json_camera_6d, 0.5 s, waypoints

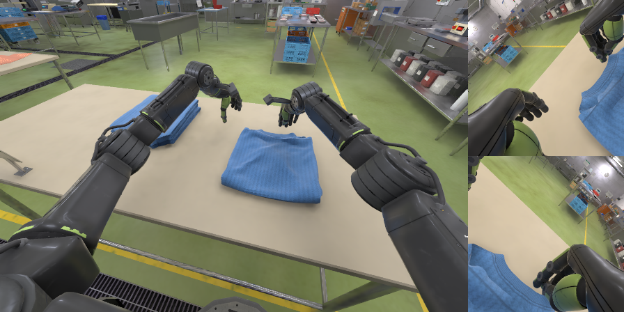R 200 -128 717, 2 63 78, 8 -78 62, 0, tips 14 53 119, 26 50 125, 3 46 125, -13 51 121, -28 53 109. L -10 -169 703, 8 65 76, -59 65 -49, 73, tips 15 -3 124, 21 -91 125, 4 -91 125, -13 -91 122, -27 -92 108. Base. Head 14 43. Camera 1268, 0 -73 -68
{"right": {"position": [0.200, -0.128, 0.717], "rotation": [-0.997, -0.049, 0.065, 0.079, -0.779, 0.622], "gripper": 0.000, "thumb": [0.014, 0.053, 0.119], "index": [0.026, 0.050, 0.125], "middle": [0.003, 0.046, 0.125], "ring": [-0.013, 0.051, 0.121], "little": [-0.028, 0.053, 0.109]}, "left": {"position": [-0.010, -0.169, 0.703], "rotation": [0.804, 0.408, -0.433, -0.589, 0.646, -0.485], "gripper": 0.073, "thumb": [0.015, -0.003, 0.124], "index": [0.021, -0.091, 0.125], "middle": [0.004, -0.091, 0.125], "ring": [-0.013, -0.091, 0.122], "little": [-0.027, -0.092, 0.108]}, "base": [0.000, 0.000, 0.000], "head": [0.252, 0.750]}

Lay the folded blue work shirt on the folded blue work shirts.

{"right": {"position": [0.201, -0.127, 0.718], "rotation": [-0.997, -0.049, 0.065, 0.079, -0.779, 0.622], "gripper": 0.000, "thumb": [0.009, 0.045, 0.122], "index": [0.025, 0.050, 0.125], "middle": [0.003, 0.050, 0.126], "ring": [-0.013, 0.051, 0.121], "little": [-0.027, 0.052, 0.109]}, "left": {"position": [-0.009, -0.169, 0.704], "rotation": [0.804, 0.408, -0.432, -0.589, 0.646, -0.485], "gripper": 0.072, "thumb": [0.015, -0.003, 0.124], "index": [0.021, -0.091, 0.125], "middle": [0.004, -0.091, 0.125], "ring": [-0.013, -0.091, 0.122], "little": [-0.027, -0.093, 0.108]}, "base": [0.019, 0.001, 0.002], "head": [0.252, 0.750]}
